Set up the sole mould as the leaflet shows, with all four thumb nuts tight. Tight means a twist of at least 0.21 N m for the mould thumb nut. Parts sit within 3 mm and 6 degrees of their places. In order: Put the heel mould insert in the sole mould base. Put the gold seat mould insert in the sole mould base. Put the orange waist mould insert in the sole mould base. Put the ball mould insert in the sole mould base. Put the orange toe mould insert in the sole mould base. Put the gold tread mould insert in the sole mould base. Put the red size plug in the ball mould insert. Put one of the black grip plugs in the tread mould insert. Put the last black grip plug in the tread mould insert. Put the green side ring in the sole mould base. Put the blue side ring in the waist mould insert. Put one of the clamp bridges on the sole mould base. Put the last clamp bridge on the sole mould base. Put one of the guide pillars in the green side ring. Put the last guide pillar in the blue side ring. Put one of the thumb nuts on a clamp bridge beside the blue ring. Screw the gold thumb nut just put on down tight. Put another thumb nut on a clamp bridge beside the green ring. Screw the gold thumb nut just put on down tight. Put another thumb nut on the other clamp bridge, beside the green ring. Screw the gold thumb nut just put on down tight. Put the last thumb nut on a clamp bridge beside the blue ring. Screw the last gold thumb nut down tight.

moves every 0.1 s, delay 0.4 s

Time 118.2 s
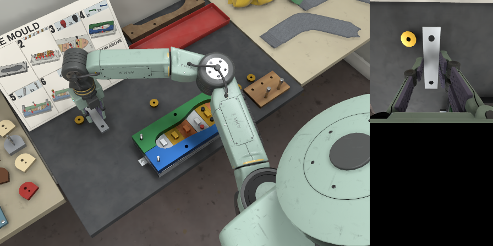C560 R435744396500600500580500560028e526688392

R518485488
R532479479
R543477472
R551478468e545486503
R555479465e544500506
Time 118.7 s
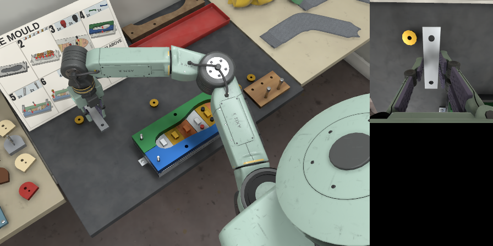C560 R436742395500600500580500560028e527686392

R554482466e541504505
R551487468e539499500
R544495471e534498498
R535503476499501499500
R523509485
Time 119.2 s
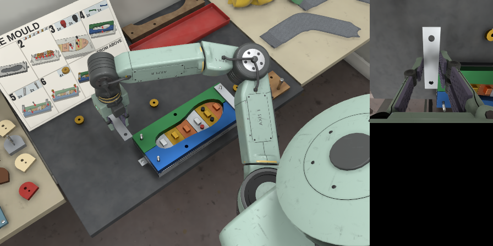C560 R456732381499600501580500560028e548680394

R511510493
R503506497
R501502499
hold
hold
